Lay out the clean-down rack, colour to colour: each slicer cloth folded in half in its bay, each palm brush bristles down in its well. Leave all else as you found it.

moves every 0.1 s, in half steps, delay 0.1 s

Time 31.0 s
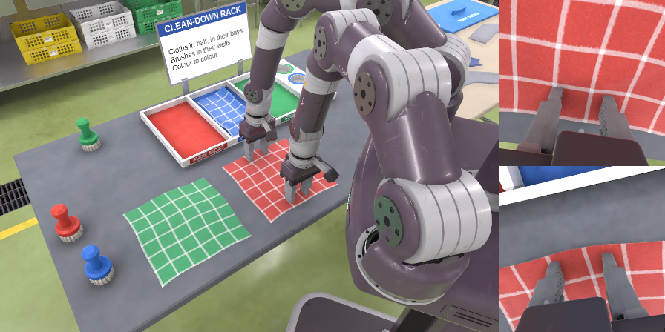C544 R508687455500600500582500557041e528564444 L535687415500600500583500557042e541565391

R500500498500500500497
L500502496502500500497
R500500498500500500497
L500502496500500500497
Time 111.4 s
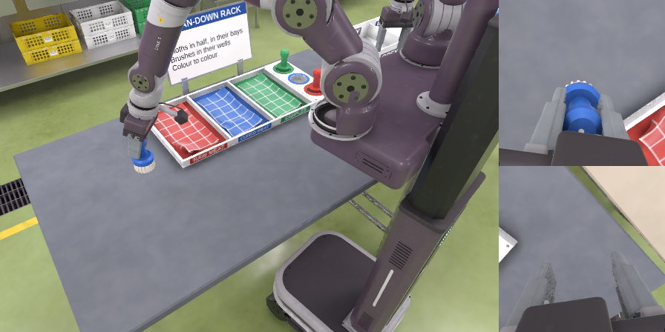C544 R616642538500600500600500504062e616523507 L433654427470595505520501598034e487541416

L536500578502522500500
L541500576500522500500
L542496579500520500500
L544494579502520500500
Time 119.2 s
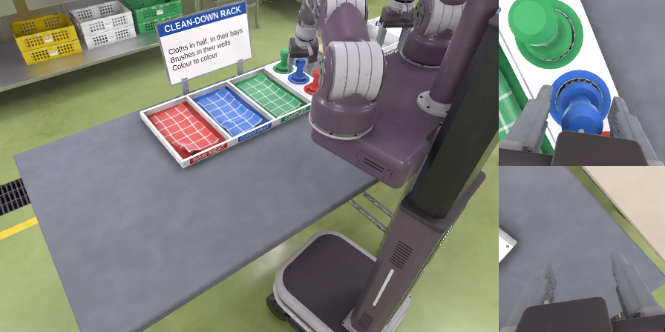C544 R616642538500600500600500504062e616522507 L547671557498595530600500504062e548577482

L501458486
L502450482
L502448480
L502450480
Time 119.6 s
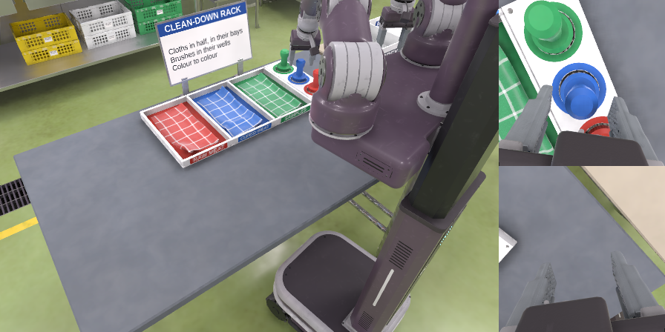C544 R616642538500600500600500504062e616522507 L547662554498595531600500504062e548566479

L500456478
L497460470498500500500
L496462461496498500500
L493460449494498499500
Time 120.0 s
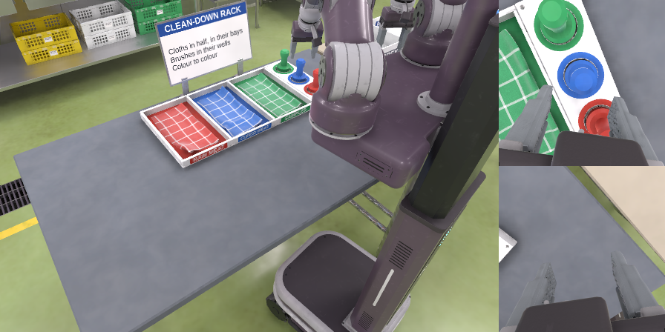C544 R616642538500600500600500504062e616523507 L547653548498595530600500505062e548555475

L490460437492498499500
L487464428490496499500
L486470422488496499500
L486476420488496499500
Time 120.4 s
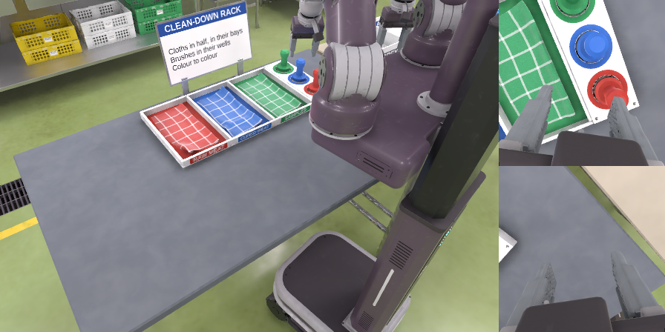C544 R616642538500600500600500504062e616523507 L545646534499597524600500507062e547543468

L488482418488494501500
L488488416488494501500
L487494412488494499500
L485494410488492497500
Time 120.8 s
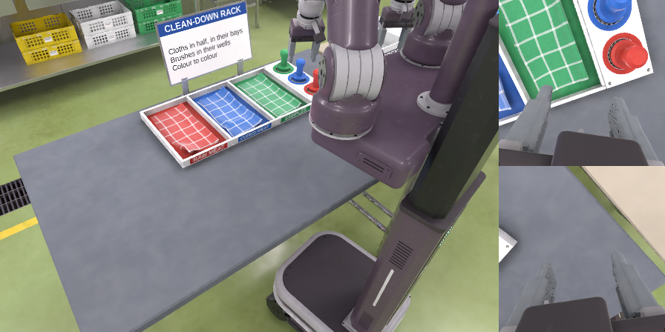C544 R617642538500600500600500504062e616523507 L542643516498599517599500511062e546534460

L483490408486490499500
L479488405486490499500
L477488403488490499500
L479492403488490499500
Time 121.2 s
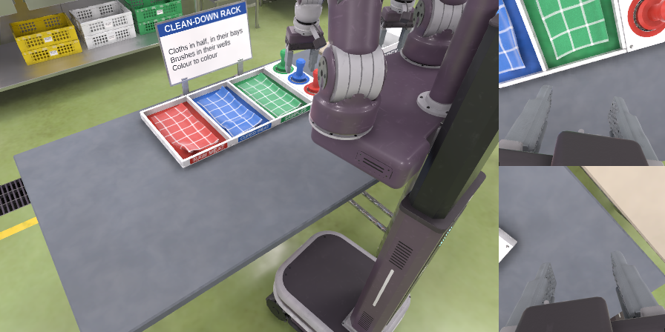C544 R616642538500600500600500504062e616523507 L538641497499600509598500519062e543527452

L485496406488490499500
L486498418488492497500
L487496432490492497500
L489496451492494499500
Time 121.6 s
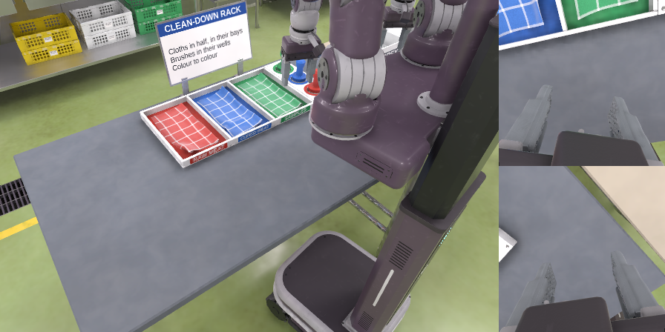C544 R617642538500600500600500504062e616523507 L535640480500600502597499525062e541522444

L493498465
L496500481
hold
hold
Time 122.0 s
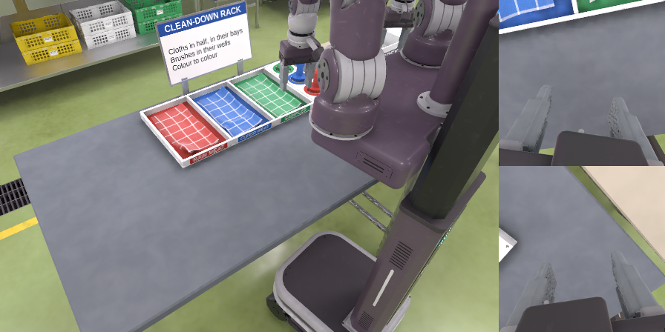C544 R617642538500600500600500504062e616523507 L534640475500600500597500526062e541522443

hold
hold
L485504509502496500494
L468510523506494503500
L454516536508494503494
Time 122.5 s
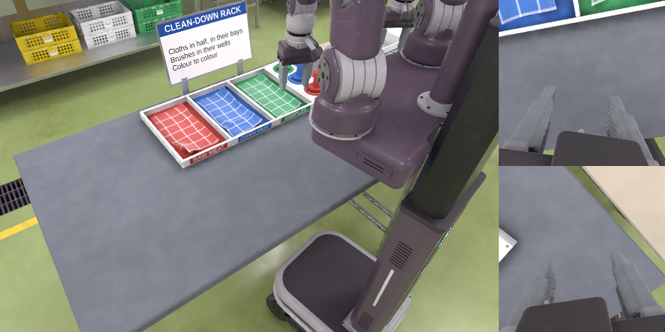C544 R617642538500600500600500504062e616523507 L531641478499600501596500528056e539523444

L447520545508492503500
L439524552510490505494
L432526558512490505500
L426530559514490505494
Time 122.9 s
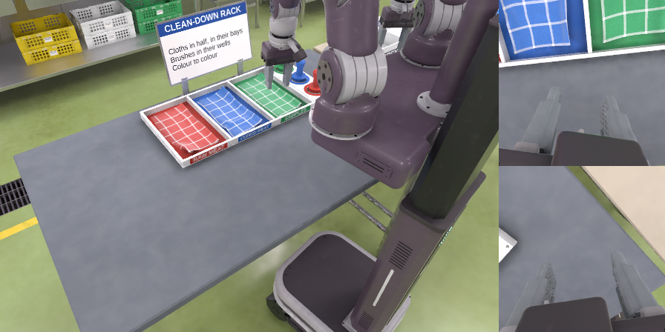C544 R616642538500600500600500504062e616523507 L518647489497600507594500535044e532530451

L424532559514490505500
L426532557512490505494
L430532553512490505500
L439528552512492505494
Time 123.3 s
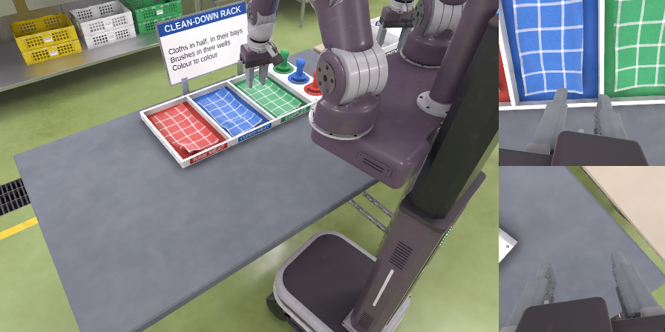C544 R616642538500600500600500504062e616523507 L502654502494599515591500542032e523540458

L446526553510492505500
L453526550508494505494
L455526546506494505500
L455526544506494505494
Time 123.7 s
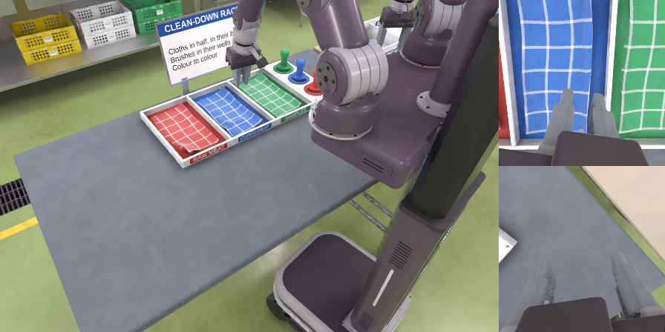C544 R616642538500600500600500504062e616523507 L492660513490598518589500546020e517550463

L456526542506494503500
L456528540506496503495
L456528538506496503500
L460526536506496503497
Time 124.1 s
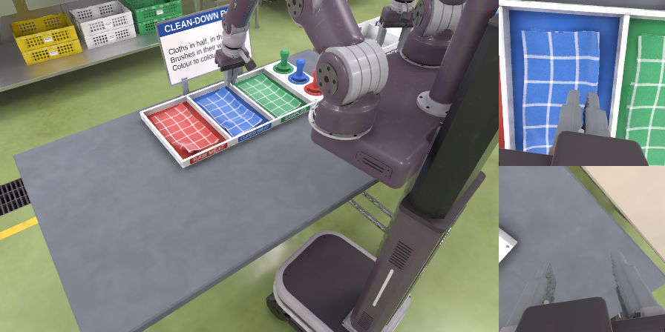C544 R616642538500600500600500504062e616523507 L482667522488597521587500549008e513561467

L462524536506496503500
L469524533504496502500
L475522530504496502500
L483522524
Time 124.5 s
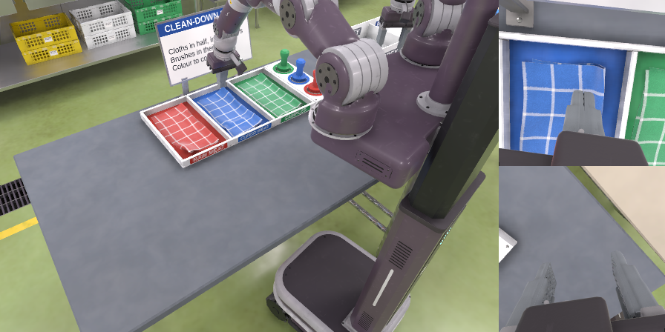C544 R616642538500600500600500504062e616523507 L475672529487597522586500552000e510572470

L490524517
L499524512502500502500
L505524511
L509522509
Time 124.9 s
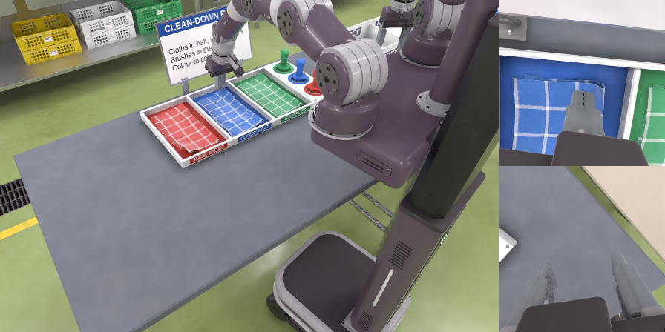C544 R616642538500600500600500504062e616523507 L475678533486596523585500552000e510580471

L512520505
L510518505
L508516505
L510514503
